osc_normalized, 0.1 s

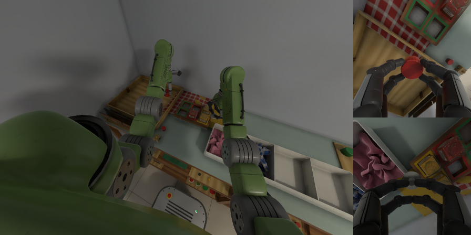R 593 13 136, -1 -1 -100, 61 79 -1, 8, tips 18 -12 130, 18 12 130, -18 6 128, -18 -6 128. L 618 353 167, -2 1 -100, -84 -53 1, 30, tips 19 23 146, 18 -23 146, -18 -23 146, -18 23 146. Base. Head 26 53. Camera 102 35 676, 54 26 -80, 43 -90 0

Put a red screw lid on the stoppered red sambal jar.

[0.027, 0.162, -0.008, -0.002, -0.005, -0.055, 1.00, 0.000, 0.000, 0.000, 0.000, 0.000, 0.000, 0.000, 0.000, 0.000, 0.000, 0.000, 0.000, 0.000, 0.003, -0.003, 0.000, 0.000, 0.000, 0.75, 0.000, 0.000, 0.000, 0.000, 0.000, 0.000, 0.000, 0.000, 0.000, 0.000, 0.000, 0.000, 0.000, 0.000, 0.000, 0.000, 0.000]
